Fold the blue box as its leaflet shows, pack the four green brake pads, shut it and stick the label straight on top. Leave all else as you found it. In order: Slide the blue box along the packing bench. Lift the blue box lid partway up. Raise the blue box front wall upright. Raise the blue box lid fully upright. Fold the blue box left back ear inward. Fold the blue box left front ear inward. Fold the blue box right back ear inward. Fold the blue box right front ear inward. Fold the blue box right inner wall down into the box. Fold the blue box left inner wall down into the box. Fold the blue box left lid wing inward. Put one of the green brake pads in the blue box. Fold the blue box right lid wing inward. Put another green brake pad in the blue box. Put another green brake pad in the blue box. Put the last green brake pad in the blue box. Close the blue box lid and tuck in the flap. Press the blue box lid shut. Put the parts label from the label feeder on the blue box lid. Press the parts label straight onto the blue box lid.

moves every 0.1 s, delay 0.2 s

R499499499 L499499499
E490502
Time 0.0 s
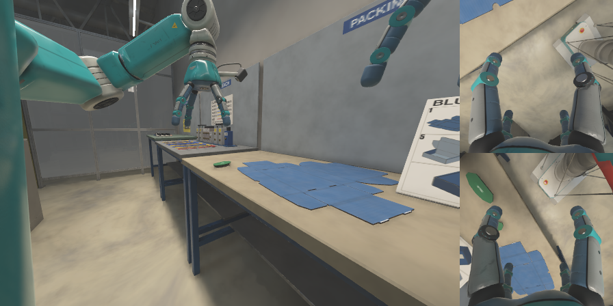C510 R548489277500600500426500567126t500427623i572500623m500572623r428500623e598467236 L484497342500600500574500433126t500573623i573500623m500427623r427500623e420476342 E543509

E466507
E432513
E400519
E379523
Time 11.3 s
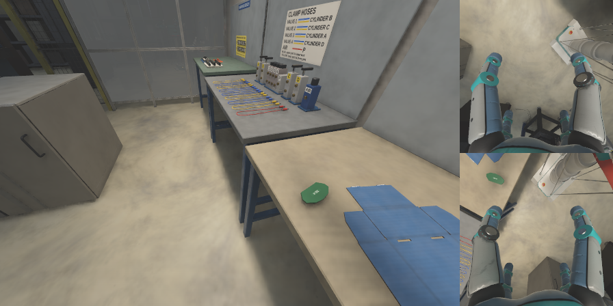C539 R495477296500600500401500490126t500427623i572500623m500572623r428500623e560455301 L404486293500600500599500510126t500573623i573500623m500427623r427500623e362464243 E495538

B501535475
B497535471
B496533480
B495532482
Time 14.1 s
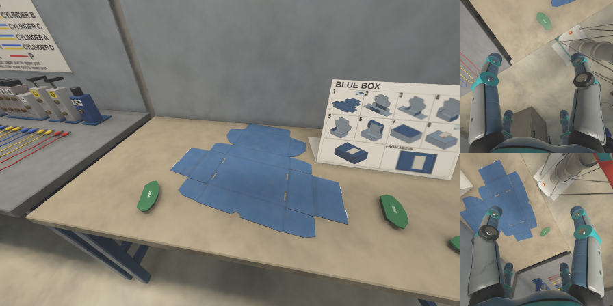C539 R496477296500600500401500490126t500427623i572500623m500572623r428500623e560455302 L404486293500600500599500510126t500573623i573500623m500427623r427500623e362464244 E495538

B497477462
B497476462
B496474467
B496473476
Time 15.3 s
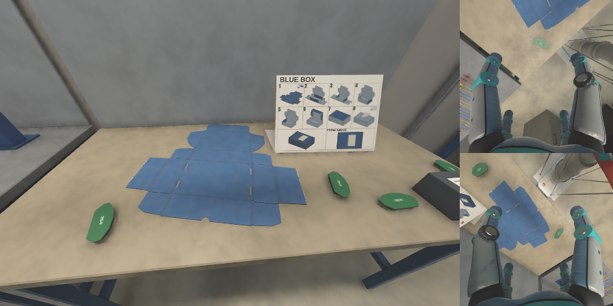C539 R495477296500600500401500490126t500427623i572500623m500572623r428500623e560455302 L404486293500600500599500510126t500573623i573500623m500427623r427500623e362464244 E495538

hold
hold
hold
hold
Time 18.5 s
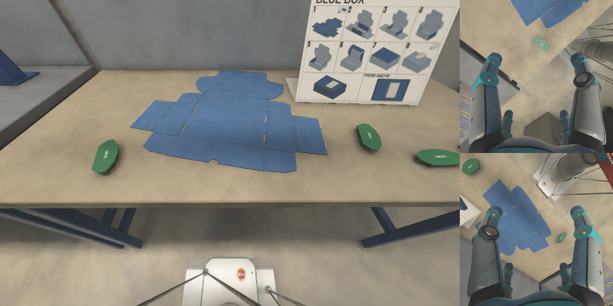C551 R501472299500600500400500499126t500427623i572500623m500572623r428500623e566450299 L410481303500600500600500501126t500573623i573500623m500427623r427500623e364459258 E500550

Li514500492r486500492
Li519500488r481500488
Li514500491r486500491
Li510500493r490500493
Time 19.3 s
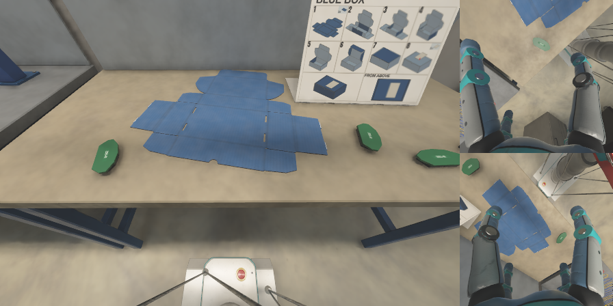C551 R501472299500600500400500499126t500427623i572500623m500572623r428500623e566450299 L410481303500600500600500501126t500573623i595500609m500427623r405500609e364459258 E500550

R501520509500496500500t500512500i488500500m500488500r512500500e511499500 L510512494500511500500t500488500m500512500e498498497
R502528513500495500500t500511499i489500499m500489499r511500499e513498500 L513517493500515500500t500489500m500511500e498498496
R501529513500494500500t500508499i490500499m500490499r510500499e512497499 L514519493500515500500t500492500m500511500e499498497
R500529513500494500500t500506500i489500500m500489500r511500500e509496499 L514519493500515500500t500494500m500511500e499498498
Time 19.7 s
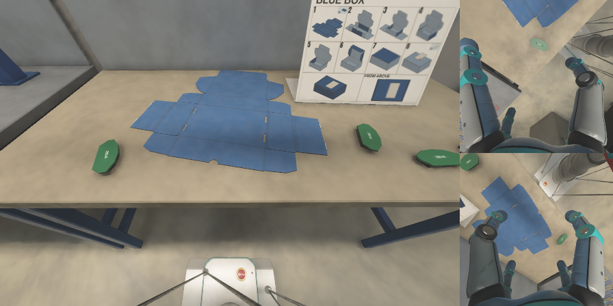C551 R501479302500600500400500495111t500438623i562500624m500562624r438500624e568450299 L413485302500600500600500491111t500562624i596500608m500438624r404500608e364459257 E500550

R500529513500494500500t500505500i489500500m500489500r511500500e506499500 L514518493500516500500t500495500m500511500e500498500
R501529513501494501500t500505500i495500500m500495500r505500500 L514518493500516499500t500495500m500511500
R501530513501494501500t500506500i496500500m500496500r504500500 L514519492500516499500t500494499m500511497
R501530513500494500500t500501500 L513519493500516500500t500492500m500511494
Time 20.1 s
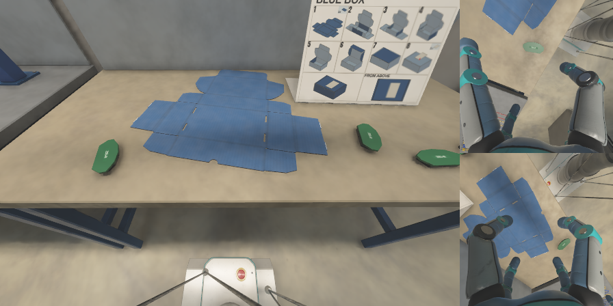C551 R502493308501600500401500485090t500446623i550500623m500550623r450500623e572449299 L419494299500600500594500467091t500554624i596500608m500450623r404500608e364458257 E500550

R501529513500494500500t500505501i485500499m500485499r515500499 L513519493500515500500t500492500m500512490
R501529514500495500500t500502500i499500500m500499500r501500500 L514518492500515500500t500492498m500511490
R501529514501495500500t500506500i494500500m500494500r506500500 L514518492501516500500t500493496m500504495
R500529513501494500500t500502499i506500500m500506500r494500500 L514518492501516500500t500491493m500503497
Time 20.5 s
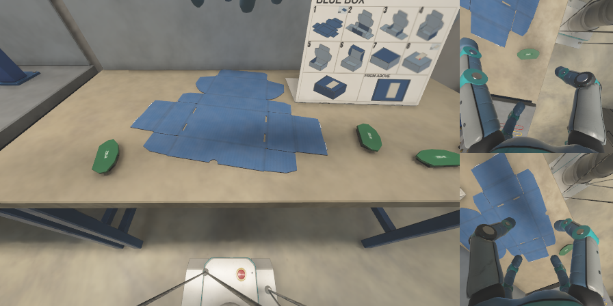C551 R502506314500600500403500476078t500451624i542500623m500542623r458500623e573457300 L425503297500600500584500446066t500545623i596500608m500466616r404500608e365463259 E500550

R501529513500494500500t500501500i504500500m500504500r496500500 L513519492500515500500t500488490m500502499
R501529513500494500500 L513518492500515500500t500490496i499500501m500505498r501500501
R502529514501494500500 L514518492500516500500t500492500i496500503m500514494r504500503
R502530513501494500500 L514518492500516500500t500503502i501500500m500499500r499500500
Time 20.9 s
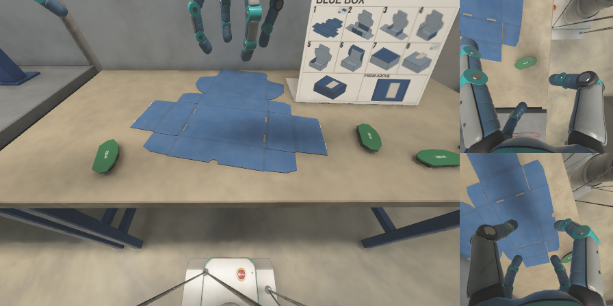C551 R502520321500600500405500468078t500454623i545500623m500545623r455500623e572465300 L431512294500600500568500427048t500532614i596500608m500470611r404500608e367469263 E500550

R501529513500494500500 L514519492500515499500t500502496m500496501
R501529513500494500500 L514518493500515499500t500500496m500496502
R501530513500495500500 L513518493500516500500t500499497m500497501
R501529513501495500500 L513518492500516500500t500499499
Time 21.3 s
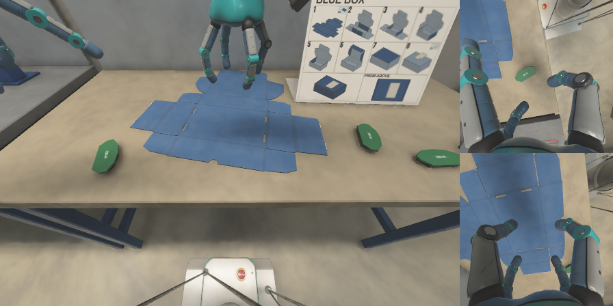C551 R503534327500600500409500459079t500453623i546500623m500546623r454500623e569473299 L438521291500600500549500413044t500531613i596500609m500473610r404500609e369475266 E500550

R500529513501494500500 L514518492500515500500
R500528513501494501500 L514518493500515500500
R501529513500494500500 L513519493500516500500
R501528514500494500500 L513519492501516500500
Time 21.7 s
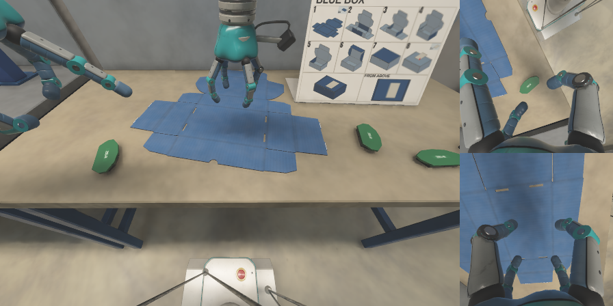C551 R503548333500600500413500451079t500453623i546500623m500546623r454500623e565480298 L444530288500600500527500404045t500529611i596500608m500471611r404500608e373482269 E500550

R500528513501494500500 L513518492501515500500
R501521509501496500500 L510512494500511500500
R501508504 L505504497500505500500
hold
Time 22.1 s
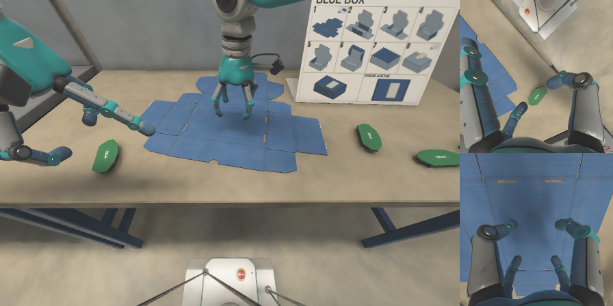C551 R503561339500600500417500444079t500453623i546500623m500546623r454500623e558488295 L450539285500600500504500400045t500529611i596500608m500471611r404500608e378488271 E500550

hold
hold
hold
R500497499
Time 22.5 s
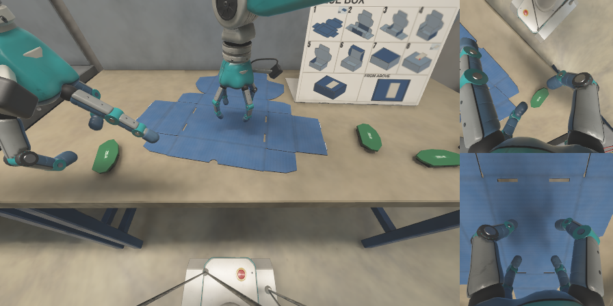C551 R503563340500600500418500443079t500453623i546500623m500546623r454500623e556489294 L450540285500600500501500400045t500529611i596500608m500471611r404500608e379489272 E500550

R500496499 L499497499
R500496499
L500497499
hold
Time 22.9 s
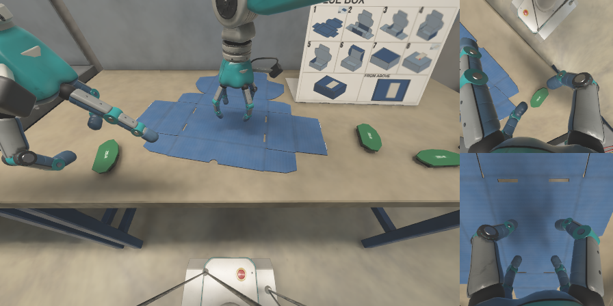C551 R503562340500600500418500443079t500453623i546500623m500546623r454500623e556489294 L450539285500600500501500400045t500529611i596500608m500471611r404500608e379489272 E500550

hold
R504504500
R509509500
R511511501
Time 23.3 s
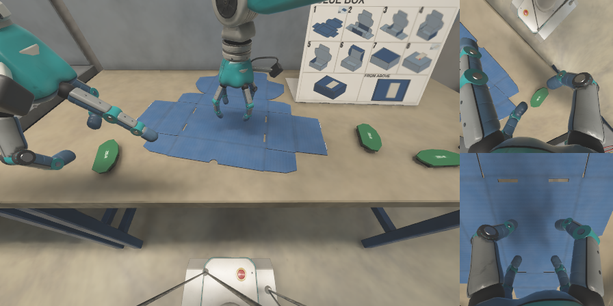C551 R503562340500600500418500443079t500453623i546500623m500546623r454500623e556489294 L450539285500600500501500400045t500529611i596500608m500471611r404500608e379489272 E500550

R510512502
R510512502
R509512500
R506513500
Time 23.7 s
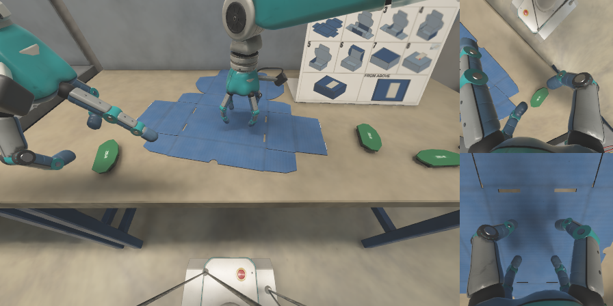C551 R508568341500600500417500444079t500453623i546500623m500546623r454500623e558492294 L450539285500600500501500400045t500529611i596500608m500471611r404500608e379489272 E500550

R502513500
R500507499
hold
hold
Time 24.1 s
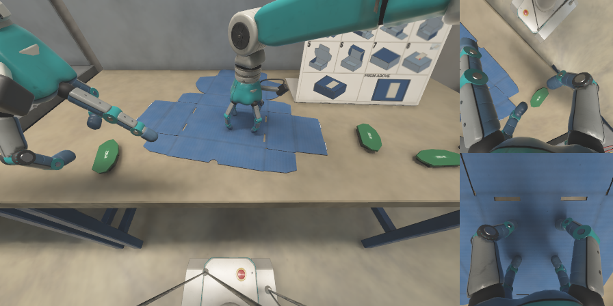C551 R510574341500600500418500443079t500453623i546500623m500546623r454500623e557495292 L450539285500600500501500400045t500529611i596500608m500471611r404500608e379489272 E500550

R502501496500499500500r499500500 L507504501
R505501494500498500500m500501500 L513510501
R507501492500498500500 L516512501
R509501492500498500500i504500501 L516513500
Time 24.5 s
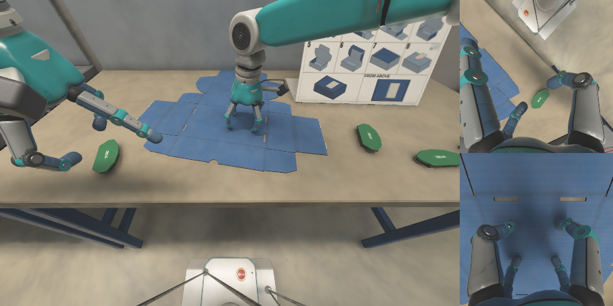C551 R510574341500600500418500443079t500453623i544500623m500546623r453500623e558495292 L452541285500600500501500400045t500529611i596500608m500471611r404500608e380490273 E500550

R508501492500497500500e513498502 L515512500
R508501493500497499500i506500501 L515512500
R508501493i507500501 L515512500
R508502492500498500500i507500501r501500501 L516512500
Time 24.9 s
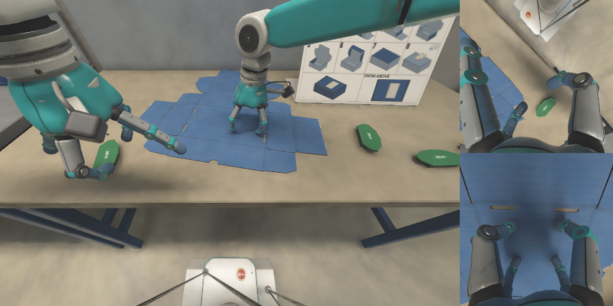C551 R513574338500600500420500439080t500453623i543500623m500547623r452500623e564495293 L459547286500600500501500400045t500529611i596500608m500471611r404500608e387496276 E500550

R507502492500497500500i508500501 L516511500
R507502492500497500500r502500501 L516511499
R507502491500498500500i508500500r504500500 L515512500
R507502490500497500500i508500500 L515512500
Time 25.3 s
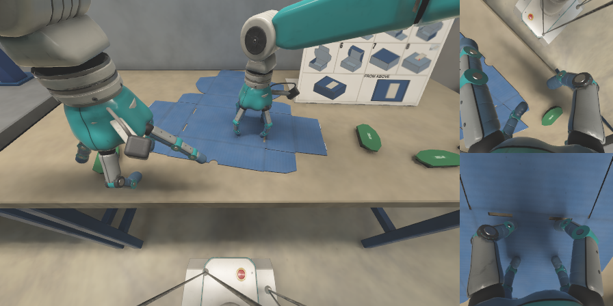C551 R516574336500600500423500437080t500453623i544500623m500547623r451500624e569494294 L466553286500600500501500400045t500529611i596500608m500471611r404500608e393500278 E500550

R506502489500497500500i508500500r504500499 L515511500
R505502489500497500500r504500500 L516511500
R505502489500497500500r502500500 L515512500
R505501490500497500500r499500500 L515512500
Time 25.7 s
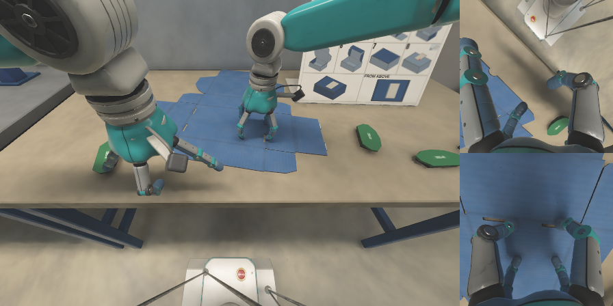C551 R518574332500600500425500434080t500453623i547500623m500547623r454500623e573494294 L472559286500600500501500400045t500529611i596500608m500471611r404500608e400505279 E500550

R505501490500497500500 L515511500
R505501490500497500500 L515511500
R505502490500497500500 L515511500
R505502490500498500500 L514511500
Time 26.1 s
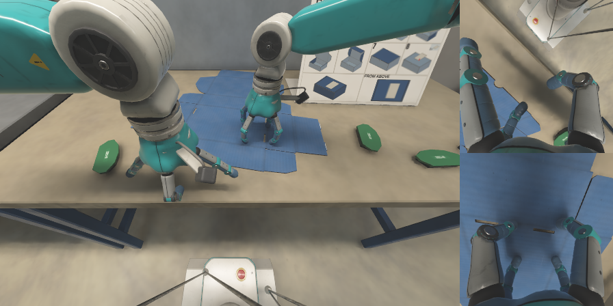C551 R520574329500600500428500430080t500453623i548500623m500547623r453500623e577494294 L479565287500600500501500400045t500529611i596500608m500471611r404500608e406508280 E500550

R504502493500499500500i504500501 L509506500
hold
Ri503500501
Ri503500501
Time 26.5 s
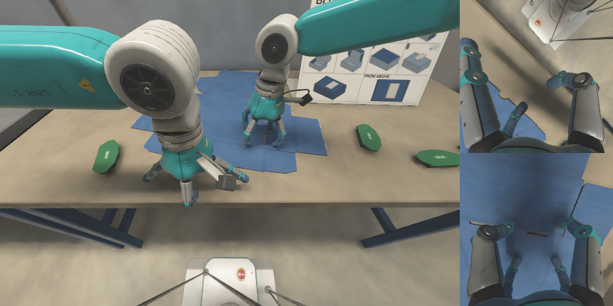C551 R521574327500600500430500428080t500453623i548500623m500547623r453500623e580494293 L484570287500600500501500400045t500529611i596500608m500471611r404500608e412511280 E500550

R501501498m500500501 L500498501
R500496499i502500501 L496500506500501500500
R499492502 L492501512501503500500
R496491506501502501500i499500500 L490501514501504499500
R493494508500503500500i497500499 L490501514501503500500
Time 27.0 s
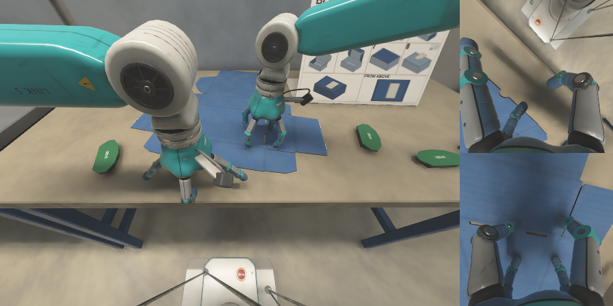C551 R521573327501600500430500428080t500453623i550500624m500547624r453500623e580494293 L482570289500600500500500400045t500529611i596500608m500471611r404500608e411510280 E500550

R491497509500504500500 L490501514501503500500
R492498511500504500500m500500499 L490501514501504500500
R492498511500504500500i499500500 L490501514501504500500
R492498510501504500500 L490501513501503500500
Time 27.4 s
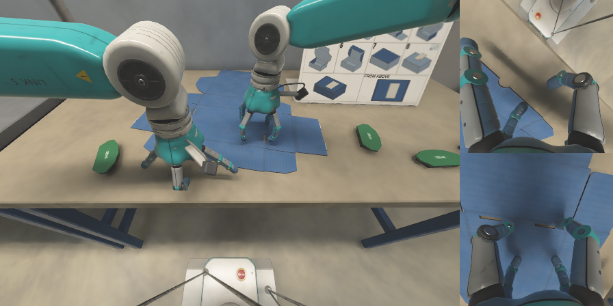C551 R518572330500600500427500432080t500453623i547500623m500547624r453500623e576493294 L478571295500600502494502400045t500529611i596500608m500471611r404500608e408508281 E500550

R492498510501505500500 L490501514501503499500
R492498510500505500500 L490501514501503500500
R492498510500504500500 L490501515501504500500
R492498510500504500500 L490501515501504500500
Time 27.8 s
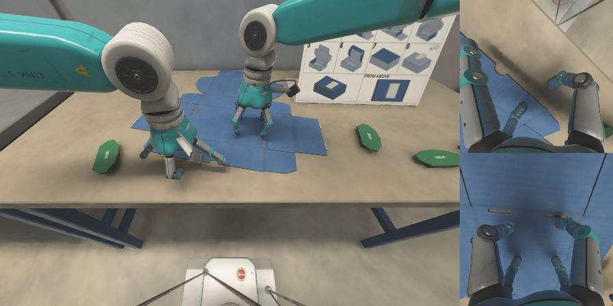C551 R514572335500600500422500437080t500453623i547500623m500547623r453500623e570494294 L473573302501600503489503401045t500529611i596500608m500471611r404500608e405505281 E500550

R492498511501504500500 L490501514501503500500
R492499509501504500500 L491501513501503500500e495500499
R495504505 L493505510
R499508501 L495508505501502500500
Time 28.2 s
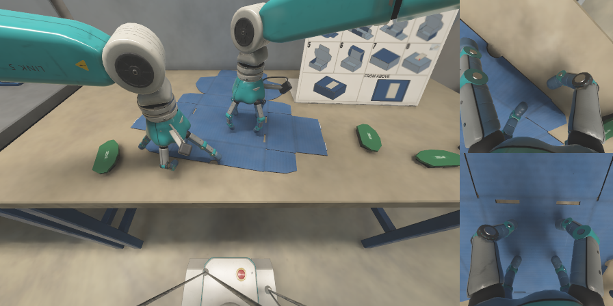C551 R511572340500600500419501442080t500453623i547500623m500547623r453500623e561494293 L469574308501600504484504401045t500529611i596500608m500471611r404500608e403503281 E500550

R501505499 L498505502
L499501500500500500500
R500502499
hold
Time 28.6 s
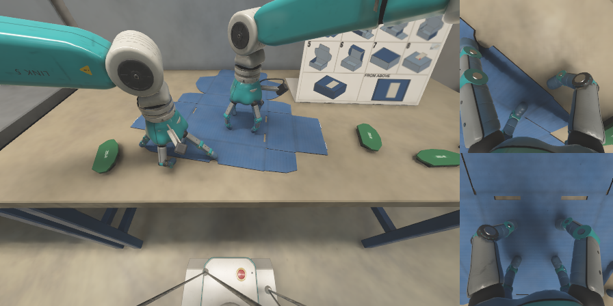C551 R510573341500600500418501443080t500453623i546500623m500547623r453500623e557495292 L467576311501600505482505402045t500529611i596500608m500471611r404500608e402504281 E500550

Rm500500501
hold
L500499500
L500501500
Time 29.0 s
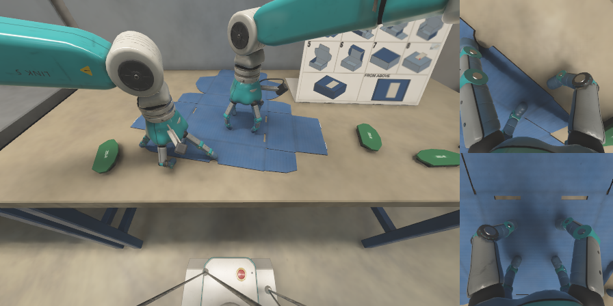C551 R510573341500600500418500443080t500453623i547500623m500547623r454500623e557495292 L467576311501600505482505402045t500529611i596500608m500471611r404500608e402504281 E500550

L501502499
L501501499
L500500499
hold
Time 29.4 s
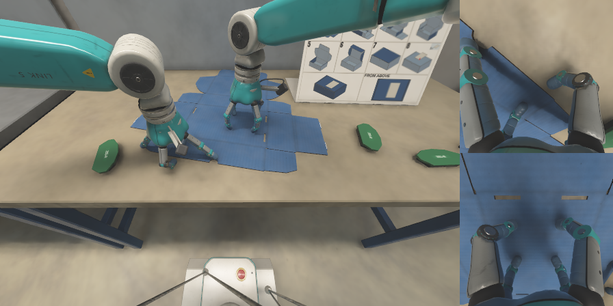C551 R510573341500600500418500443080t500453623i547500623m500547623r454500623e557495292 L467577311501600505482505402045t500529611i596500608m500471611r404500608e403504281 E500550

hold
L500502500m500500501
L500503500
L500503500m500499502
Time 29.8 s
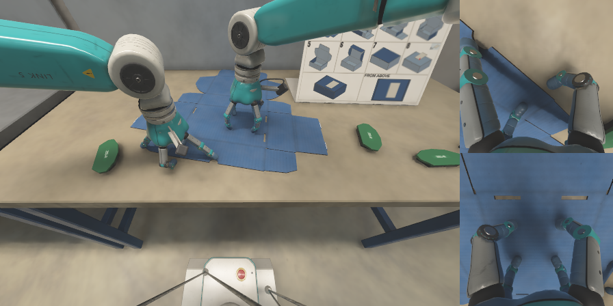C551 R510573341500600500418500443080t500453623i547500623m500547623r453500623e557495292 L467577311501600505482505402044t500529611i596500608m500471610r404500608e403505281 E500550

hold
Lt500500501
hold
Lm500498503
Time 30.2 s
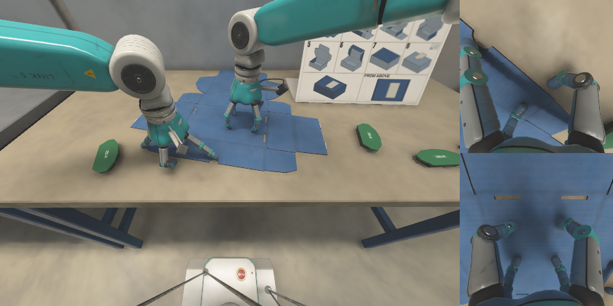C551 R510573342500600500418500443080t500453623i547500623m500547623r453500623e557495293 L467577311501600505482505402044t500529610i596500608m500472610r404500608e403505281 E500550

L500502501t500500502
L500501503m500497503
L500501504
L500501505m500496503
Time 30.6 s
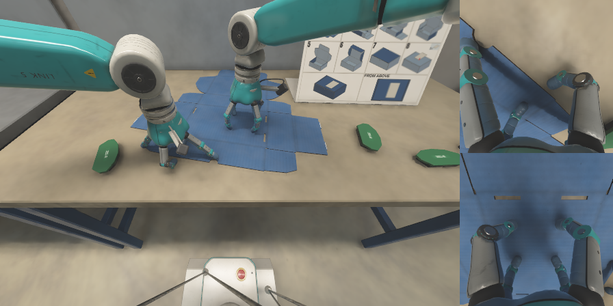C551 R510573342500600500418500443080t500453623i547500623m500547623r453500623e557495293 L467577312501600505482505402043t500529611i596500608m500473610r404500608e403505281 E500550

L500502505m500495503
L500502505
L500502506
L500502506m500494503
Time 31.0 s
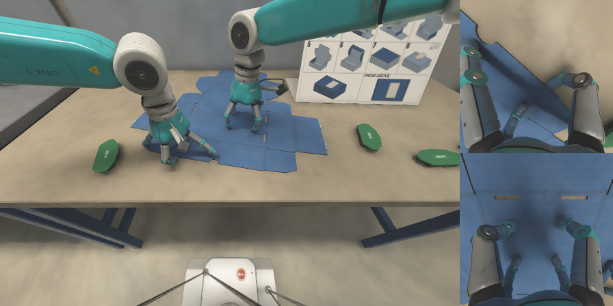C551 R510573342500600500418500443080t500453623i547500623m500547623r453500623e557495293 L468577313501600505482505402043t500529611i596500608m500473611r404500608e404504282 E500550

hold
L500502502m500493503
hold
R500502499500500500500 Lt500498500
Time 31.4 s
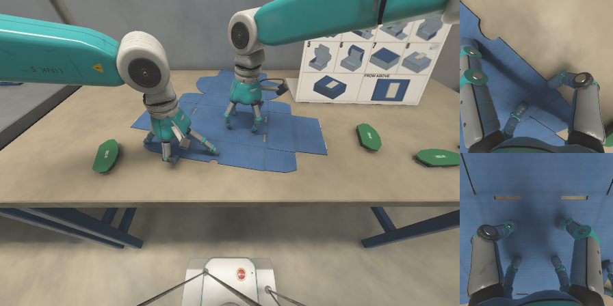C551 R510573342500600500418500443080t500453623i547500623m500547623r453500623e557495293 L468577315501600505482505402045t500530612i596500608m500472611r404500608e405504282 E500550

hold
Lm500494503
L500500502
L500498502t500497500
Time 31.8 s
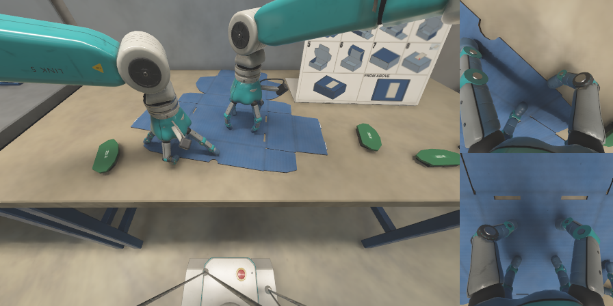C551 R510573342500600500418500443080t500453623i547500623m500547623r453500623e557495293 L468577315501600505482505402046t500530612i596500608m500471611r404500608e405504282 E500550

L500496502
L500495502t500498499i499500501m500504498r501500501
Ri500500501 L500494503t500496498i497500503m500510496r503500503
L500493503i495500504m500511495r505500504
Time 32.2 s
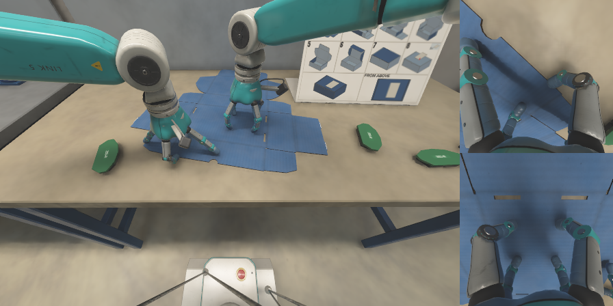C551 R510573341500600500418500443080t500453623i547500623m500547623r454500623e557495292 L468576315501600505482505402050t500530613i596500608m500467613r404500608e404504282 E500550

L500493502t500494497i495500504m500508497r505500504
L500493502t500498499i502500498m500495502r498500498
Rm500501500 L500494503
Lt500497498m500494502
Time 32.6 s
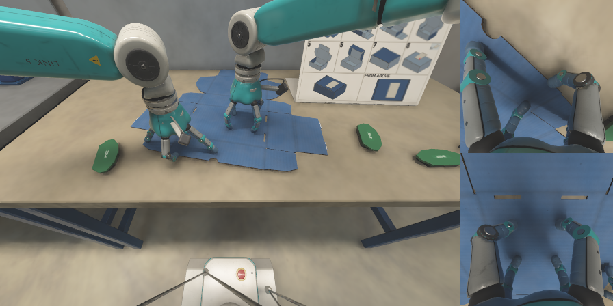C551 R510573342500600500418500443080t500453623i547500623m500547623r453500623e557495292 L468575315501600505482505402039t500531612i592500612m500478609r408500612e404503283 E500550

Lt500499499
Ri501500500
hold
Lt500501500
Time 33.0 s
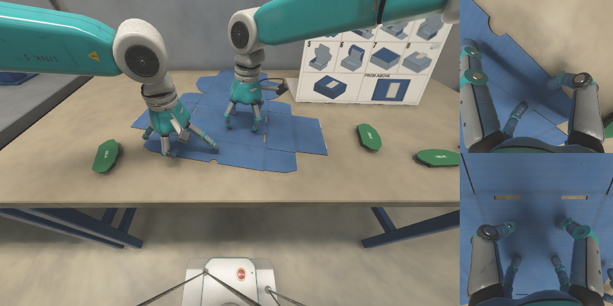C551 R510573341500600500418500443080t500453623i547500623m500547623r453500623e557495292 L468574316501600505482505402044t500529611i596500609m500471611r404500609e404502283 E500550

Rm500501500
hold
hold
L499502495499500500500
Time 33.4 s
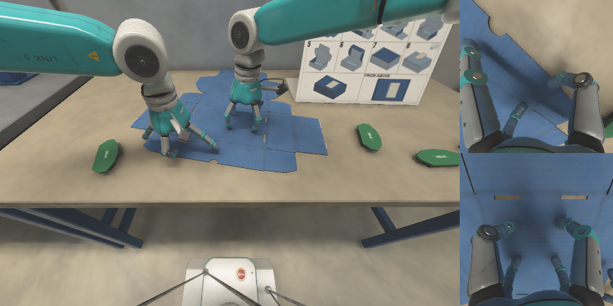C551 R510573341500600500418500443080t500453623i547500623m500547623r454500623e557495292 L468574316501600505482505402045t500529611i596500609m500471611r404500609e404502283 E500550

L498505491498500500500
L498506492
Rr499500501 L499506495
Ri500500501 L500505498
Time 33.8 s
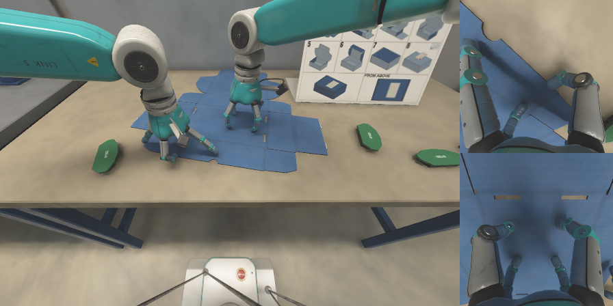C551 R510573341500600500418500443080t500453623i547500623m500547623r454500623e557495292 L468576313501600503482503402045t500529611i596500609m500471611r404500609e404503282 E500550

L501503501
Rr499500500 L501503502m500499501
L501502503
Rm500499500r499500500 L501501504
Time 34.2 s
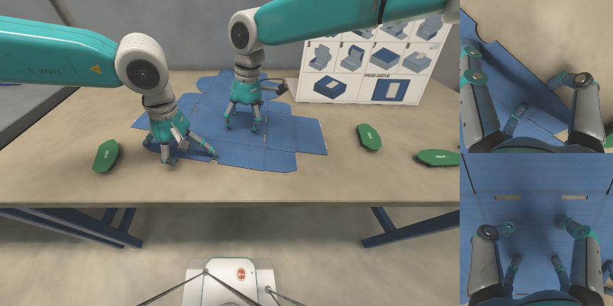C551 R510573342500600500418500443080t500453623i547500623m500547623r454500624e557495293 L468577314501600503482504402043t500530611i596500609m500473609r404500609e404504282 E500550

L501501504t500499501m500496503
L500499503504500499500m500495503
Ri501500500 L500498502508500499500m500494504
Rr499500500 L500497500510500498500
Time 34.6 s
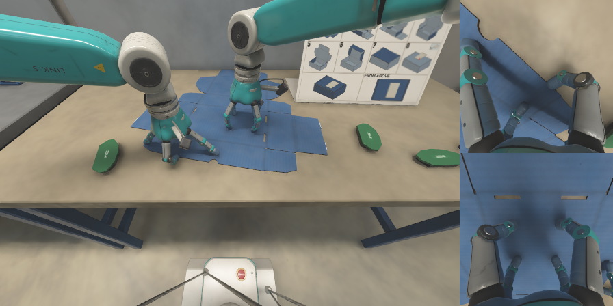C551 R510573342500600500418500443080t500453623i546500623m500547623r453500623e557495293 L468577315501600504482504402043t500530611i596500609m500473610r404500608e405504282 E500550

L500496500511500497500t500498501m500499500
L499495500513500497500m500502499
L499494500514500498500
L499494500514500498500
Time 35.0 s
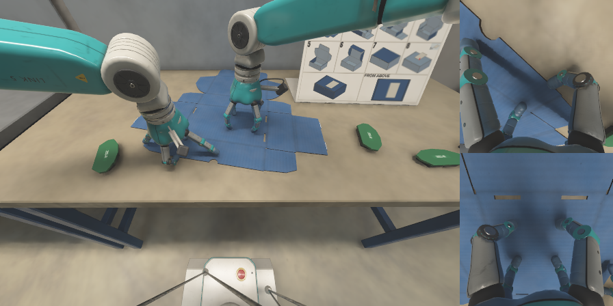C551 R510573342500600500418500443080t500453623i547500623m500547623r453500623e557495292 L468576315504598519482519404048t500530611i596500609m500469612r404500608e401504280 E500550

L499493500514500497500t500497499m500501499
L499493500515500497500e490509488
L500493500516499497500
L500493500514499497500t500496498
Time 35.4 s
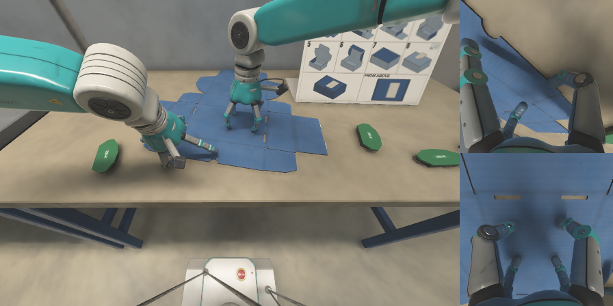C551 R510573342500600500418500443080t500453623i547500623m500547623r453500623e557495292 L468574314508592539483539410047t500531613i596500609m500471611r404500608e397505277 E500550

L503494500511500497500e499490506
L504495500509501498500t500495498e511458533
L504496500506501498500e528435549
L497497501503499499500t500501500e532440540
